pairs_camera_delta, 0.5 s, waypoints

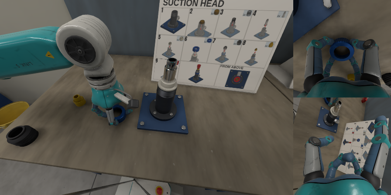R 263 -123 134, -61 21 76, 51 -64 58, 56, tips 0 -35 123, 87 0 115, 0 34 123, 17 0 79. L -98 50 337, 1 68 73, 15 72 -67, 54, tips 0 33 123, 34 0 123, 0 -34 123, -33 0 123. Base. Head 16 48. Camera 302, 0 -67 -74

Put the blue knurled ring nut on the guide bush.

R: position x=+0 y=+0 z=+0 thumb thumb_x=+0 thumb_y=+0 thumb_z=-1 index index_x=+0 index_y=+0 index_z=+0 middle middle_x=+0 middle_y=-1 middle_z=+0 ring ring_x=+0 ring_y=+0 ring_z=+1 | L: position x=+0 y=-21 z=-23 grip=-15 thumb thumb_x=+0 thumb_y=-15 thumb_z=-5 index index_x=-23 index_y=+0 index_z=-8 middle middle_x=+0 middle_y=+23 middle_z=-8 ring ring_x=+23 ring_y=+0 ring_z=-8 | base forward=+0 left=+0 turn_left=+0.0
